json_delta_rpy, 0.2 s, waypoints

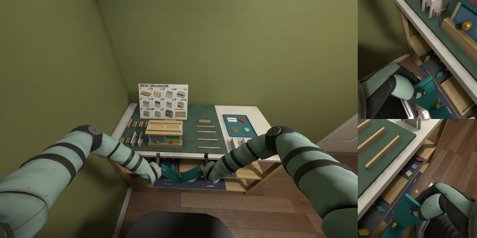R 390 -106 831, 35 62 -70, 6 -76 -65, 1, tips 13 32 104, 17 46 105, 4 45 105. L 389 106 830, 40 -60 -69, -7 -77 63, 1, tips 12 -32 104, 17 -46 105, 3 -46 104. Base. Camera 81 3 1544, 73 3 -68, 4 -100 0

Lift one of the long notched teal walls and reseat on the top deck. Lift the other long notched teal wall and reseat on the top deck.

{"right": {"position": {"x": -0.1, "y": -1.3, "z": 22.5}, "rotation": {"roll": -0.4, "pitch": 0.5, "yaw": 0.0}, "grip": 0.00, "thumb": {"thumb_x": 1.6, "thumb_y": 16.0, "thumb_z": -6.7}, "index": {"index_x": -0.2, "index_y": -9.0, "index_z": -3.7}, "middle": {"middle_x": 0.3, "middle_y": -6.4, "middle_z": -2.9}}, "left": {"position": {"x": -0.9, "y": 0.1, "z": 23.7}, "rotation": {"roll": -0.2, "pitch": 0.5, "yaw": 0.0}, "grip": 0.00, "thumb": {"thumb_x": 2.1, "thumb_y": -15.0, "thumb_z": -5.6}, "index": {"index_x": -0.6, "index_y": 9.4, "index_z": -3.8}, "middle": {"middle_x": 0.9, "middle_y": 5.1, "middle_z": -2.2}}, "base": {"forward": 0.6, "left": 0.3, "turn_left": 0.0}}
